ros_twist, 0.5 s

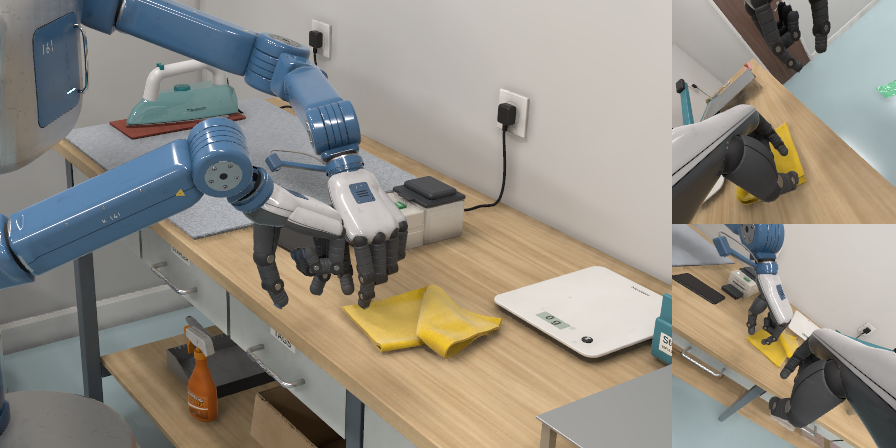R 742 -431 139, 3 5 -100, 70 71 6, 22, tips 21 36 177, 22 97 178, 9 62 106, -14 57 94, -31 56 85. L 792 -236 48, 3 -1 -100, -63 78 -3, 18, tips 22 -39 176, 22 -95 178, 9 -62 105, -14 -57 94, -30 -55 84. Camera 1087 -1848 861, -19 90 -39, 98 21 2

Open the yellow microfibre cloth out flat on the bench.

right_twist: {linear: {x: 0.000, y: 0.000, z: 0.000}, angular: {x: 0.00, y: 0.00, z: 0.00}}
right_gripper: {position: 0.022}
right_thumb: {thumb_x: 0.000, thumb_y: 0.000, thumb_z: 0.000}
right_index: {index_x: 0.000, index_y: 0.000, index_z: 0.000}
right_middle: {middle_x: 0.000, middle_y: 0.000, middle_z: 0.000}
right_ring: {ring_x: 0.000, ring_y: 0.000, ring_z: 0.000}
right_little: {little_x: 0.000, little_y: 0.000, little_z: 0.000}
left_twist: {linear: {x: -0.005, y: 0.006, z: -0.032}, angular: {x: -0.01, y: -0.01, z: -0.07}}
left_gripper: {position: 0.017}
left_thumb: {thumb_x: 0.000, thumb_y: 0.000, thumb_z: 0.000}
left_index: {index_x: 0.000, index_y: 0.001, index_z: 0.000}
left_middle: {middle_x: 0.002, middle_y: 0.000, middle_z: -0.001}
left_ring: {ring_x: -0.001, ring_y: -0.001, ring_z: 0.001}
left_little: {little_x: 0.001, little_y: 0.000, little_z: 0.000}
